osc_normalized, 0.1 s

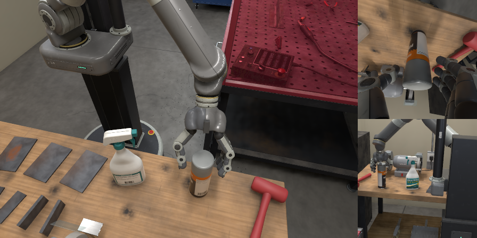R 416 598 165, 49 9 -87, -17 98 0, 88, tips 0 -57 176, 30 54 178, 0 54 178, -30 54 178. Camera 763 616 744, -64 -16 -75, -24 97 0

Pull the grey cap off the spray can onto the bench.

[0.000, 0.000, 0.000, 0.000, 0.000, 0.000, -0.14, 0.000, 0.015, 0.004, 0.000, -0.017, 0.000, 0.000, -0.017, 0.000, 0.000, -0.017, 0.000]
